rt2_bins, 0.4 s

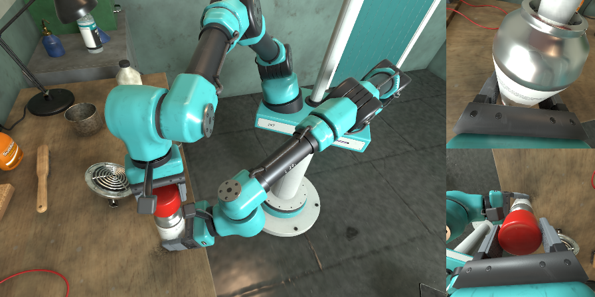R 788 -313 206, 13 10 -99, 60 -80 0, 65. L 789 -314 49, 34 -87 -37, -93 -36 0, 65. Camera 1005 -125 638, -65 -19 -74, -32 95 3

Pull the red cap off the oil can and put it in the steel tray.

0 85 97 133 129 128 126 132 127 129 128 128 128 128 0
